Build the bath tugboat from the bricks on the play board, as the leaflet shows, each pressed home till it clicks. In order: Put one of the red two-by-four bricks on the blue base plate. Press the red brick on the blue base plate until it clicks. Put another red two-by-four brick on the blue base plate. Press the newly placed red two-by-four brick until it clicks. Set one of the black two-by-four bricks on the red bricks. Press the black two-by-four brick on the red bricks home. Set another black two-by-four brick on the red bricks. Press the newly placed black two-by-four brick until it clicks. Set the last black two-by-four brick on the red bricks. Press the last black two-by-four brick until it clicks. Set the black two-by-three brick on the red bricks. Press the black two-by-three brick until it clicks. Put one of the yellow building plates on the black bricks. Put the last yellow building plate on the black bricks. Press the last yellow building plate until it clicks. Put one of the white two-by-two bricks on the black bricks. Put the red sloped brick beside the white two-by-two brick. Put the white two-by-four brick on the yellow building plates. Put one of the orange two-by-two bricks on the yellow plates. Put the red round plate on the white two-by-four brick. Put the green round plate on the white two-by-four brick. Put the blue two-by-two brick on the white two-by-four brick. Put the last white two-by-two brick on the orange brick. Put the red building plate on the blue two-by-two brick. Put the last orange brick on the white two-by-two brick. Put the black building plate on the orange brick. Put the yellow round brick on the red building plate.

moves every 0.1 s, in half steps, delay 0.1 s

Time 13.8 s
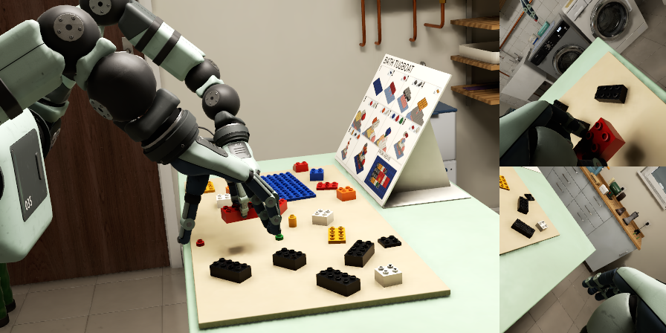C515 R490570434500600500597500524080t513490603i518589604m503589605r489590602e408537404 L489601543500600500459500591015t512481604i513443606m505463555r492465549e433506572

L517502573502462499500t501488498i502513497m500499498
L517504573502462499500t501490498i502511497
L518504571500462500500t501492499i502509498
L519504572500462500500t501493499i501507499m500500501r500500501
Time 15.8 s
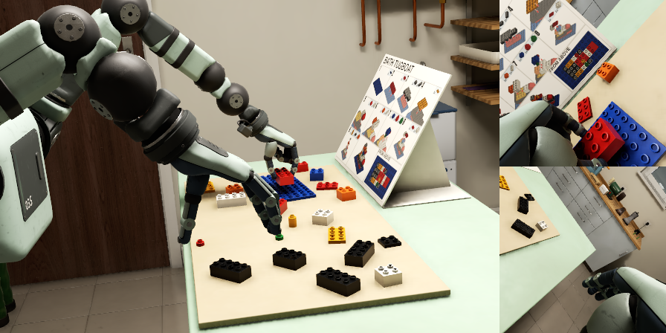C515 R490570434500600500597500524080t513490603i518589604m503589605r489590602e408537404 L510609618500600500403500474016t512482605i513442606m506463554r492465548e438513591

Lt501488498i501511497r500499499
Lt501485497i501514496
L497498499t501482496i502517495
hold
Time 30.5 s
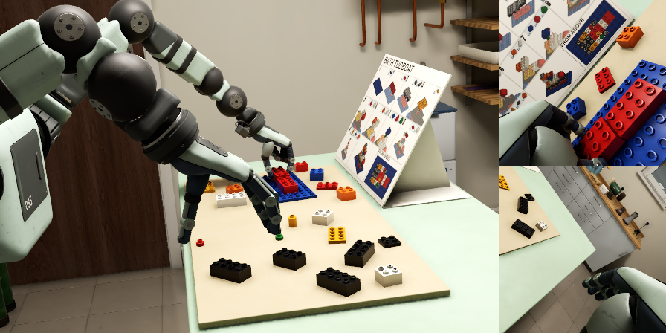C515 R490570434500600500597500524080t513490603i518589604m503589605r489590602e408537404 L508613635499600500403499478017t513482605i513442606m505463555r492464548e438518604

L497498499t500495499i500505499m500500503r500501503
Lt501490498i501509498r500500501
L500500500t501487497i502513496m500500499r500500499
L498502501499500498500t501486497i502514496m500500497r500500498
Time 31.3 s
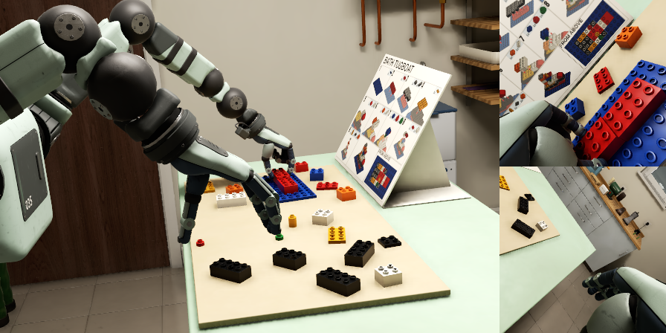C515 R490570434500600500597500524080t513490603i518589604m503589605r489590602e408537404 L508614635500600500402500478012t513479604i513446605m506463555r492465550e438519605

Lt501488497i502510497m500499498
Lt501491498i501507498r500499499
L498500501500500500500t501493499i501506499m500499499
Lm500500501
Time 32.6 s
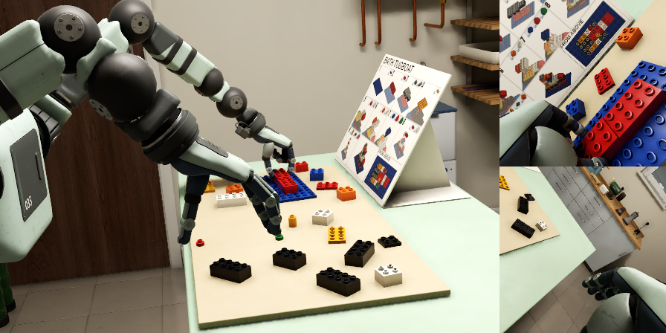C515 R490570434500600500597500524080t513490603i518589604m503589605r489590602e409537404 L508613635500600500403500478017t513482605i513441606m505463559r492466552e438519605

Lt500505500i500494500m500500503
Lt500507500i500493500r500500502
Lt500505500
Lm500500501
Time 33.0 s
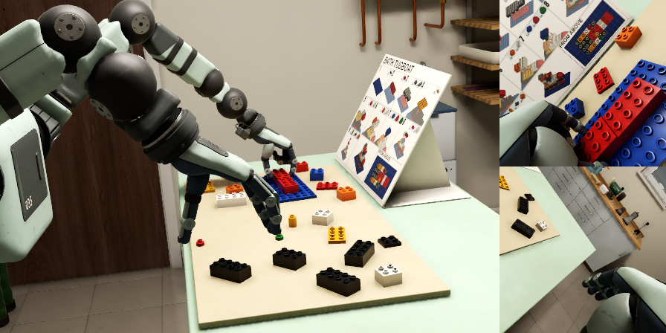C515 R490570434500600500597500524080t513490603i518589604m503589605r489590602e408537404 L508613635500600500402500478027t513488605i513434606m505463562r492466555e438519605

Lr500500501
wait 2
L498496501
L497492499
L496486500
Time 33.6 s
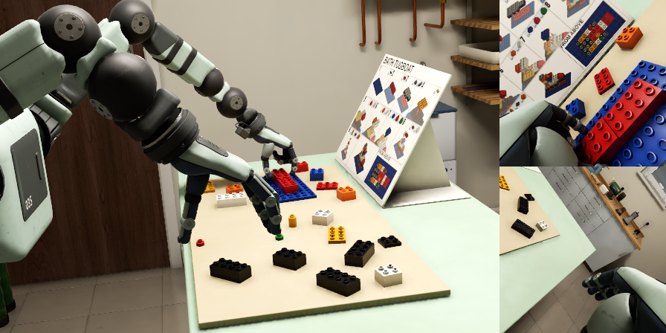C515 R490570434500600500597500524080t513490603i518589604m503589605r489590602e408537404 L508613635501600500402500478028t513489605i513433606m505463562r492466555e438519605

L496478500
L497476499
hold
L498496501
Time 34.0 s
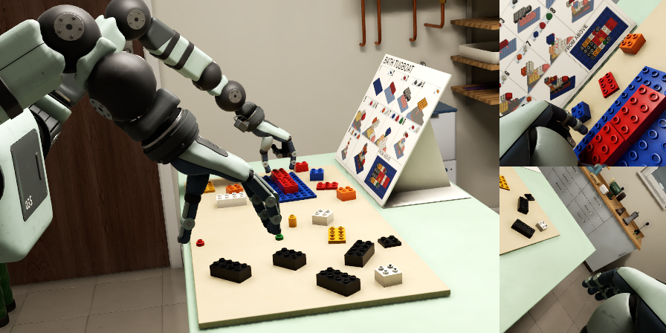C515 R490570434500600500597500524080t513490603i518589604m503589605r489590602e408537404 L508609635501600500402501478028t513489605i513433606m505463562r492466556e436516604

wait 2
Lt500497500i500503500
L497498499t500493500i500507500
Lt500490500i500510500
L500496500t500489500i500511500
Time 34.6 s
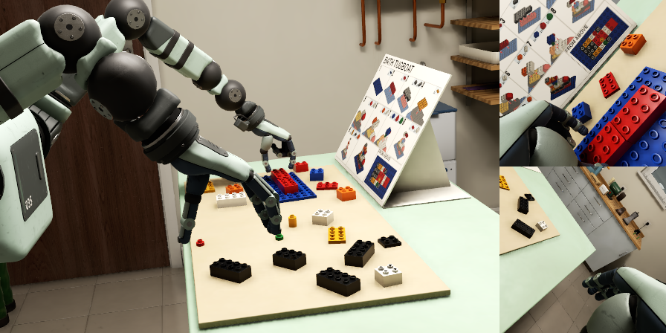C515 R490570434500600500597500524080t513490603i518589604m503589605r489590602e408537404 L508609635501600500402500478024t513486605i513436606m505463562r492466556e436516604

L500496500t500488500i500511500
L497498499501500502500t500494500i500507500
L497502499t499495499i500506499
L498508501t500497499i501504499
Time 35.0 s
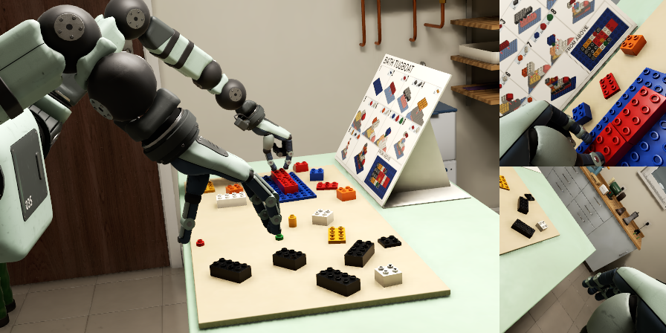C515 R490570434500600500597500524080t513490603i518589604m503589605r489590602e408537404 L508608635500600500402500478005t513474605i513448606m505463562r492466556e436516604

L498510501t500492497i501509497m500500499r500500499
L498510501t500498500i500501500m499500500r500501500
L497512502t500496499i500504499m500500499r500500499
L498514501t500496499i501504499m500500498r500500498
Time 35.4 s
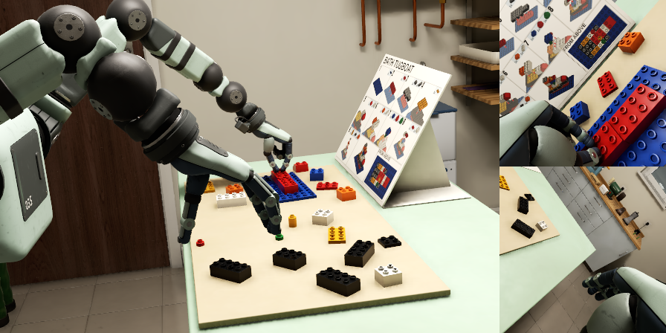C515 R490570434500600500597500524080t513490603i518589604m503589605r489590602e408537404 L508610635500600500402500478000t513469604i514454604m505463562r492466555e437517604

L497518499t500494498i501506498m500500497
L497520499t500494498i501506498r500500498
L496524500t501494498i501505498m500500497r500500498
L494526501t501494498i501505497r500500498
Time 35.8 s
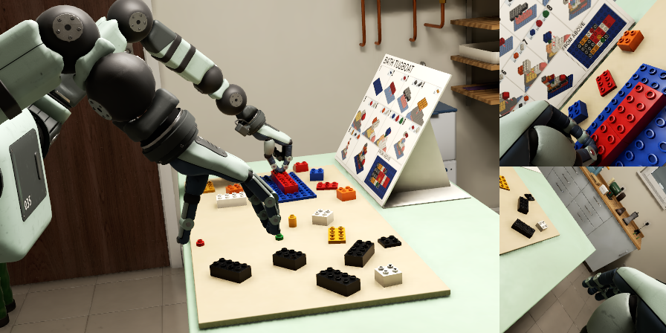C515 R490570434500600500597500524080t513490603i518589604m503589605r489590602e409537404 L508611635501600500403501478000t513465602i514458603m505463559r492466553e437518604

L494524501t500507503i499493503m500500504r500500503
L494518501t501506503i499496502
L495502503t501499500i500502499m500500502r500500502
L497488502t502489496i502510495m500500497r500500498
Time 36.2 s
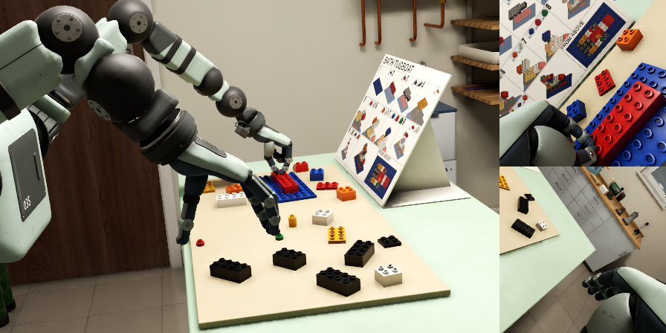C515 R489570434500600500597500524080t513490603i518589604m503589605r489590602e409537404 L508612635501600500403501477000t512467603i514457604m505463561r492466554e438518604

L500478500t501490497i501508497m500500497
L498470501500500500500t501495499i500503499m500500497r500500498
L497476499t500506502i498492503m500501503r500500503
Lt501505502r500500503
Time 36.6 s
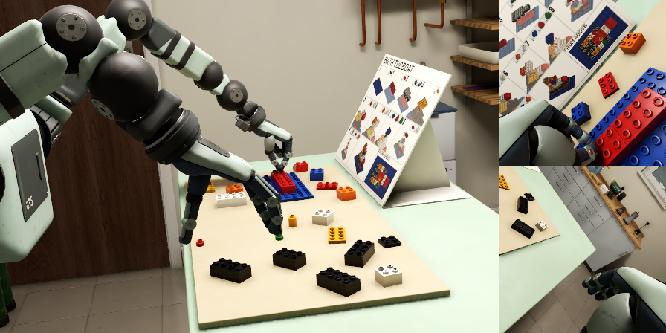C515 R490570434500600500597500524080t513490603i518589604m503589605r489590602e408537404 L508608635499600500403499477000t512465603i514459603m506463559r492466552e436516603

L498502501i499494502
hold
hold
hold
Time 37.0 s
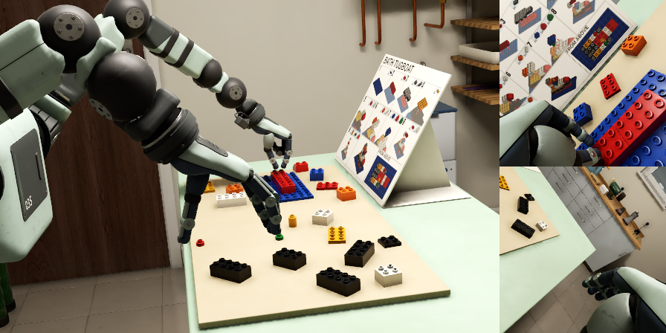C515 R490570434500600500597500524080t513490603i518589604m503589605r489590602e408537404 L508608635499600500403499478000t512470605i513452606m506464562r492466555e436516603

hold
L498492501t500502500i500498500
L498484501t500505500i499495500
L498476501t500508500i499491500
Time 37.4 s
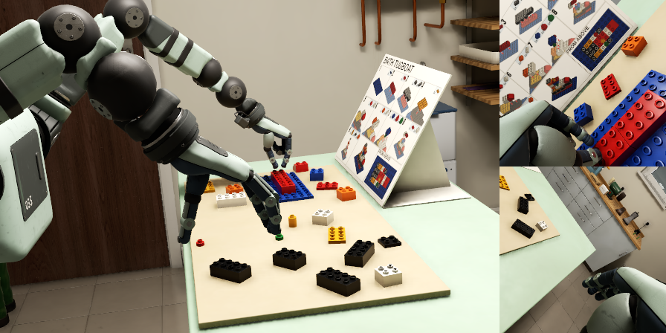C515 R490570434500600500597500524080t513490603i518589604m503589605r489590602e408537404 L508607635500600500403500478001t512471605i513451606m506464562r492466555e435515603

L499472498t500511500i499489500
L502468487500502500500t500512500i500488500
L506468471500504500500t500512500i500489500
L514478441500508500500
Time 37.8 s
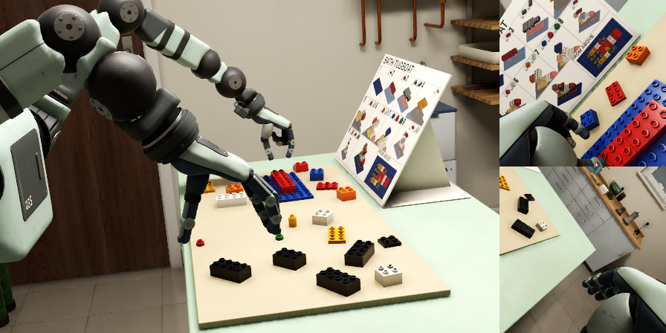C515 R490570434500600500597500524080t513490603i518589604m503589605r489590602e408537404 L509600632500600500402500479022t512484605i513436606m506464562r492466555e433512601

L519492417500514500500
L524500401500518500500
L527506394500518500500i500499500
L526506393500518500500
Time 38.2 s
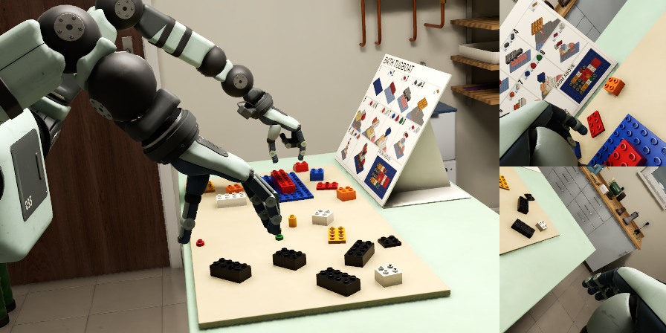C515 R490570434500600500597500524080t513490603i518589604m503589605r489590602e409537404 L514599615499600500401499489028t512489605i512433606m506464562r492466555e434510594

L522504395499520498500
L522504397499520498500
L523506399500518500500
L525506395500518500500
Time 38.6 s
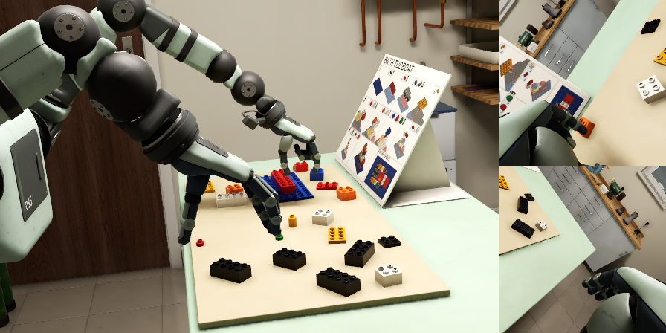C515 R490570434500600500597500524080t513490603i518589604m503589605r489590602e408537404 L520601589500600500400500505028t512489605i512433606m506464562r492466555e438512581

L525506395500518500500
L523506396499520498500
L523506399499520498500
L522504402499518498500
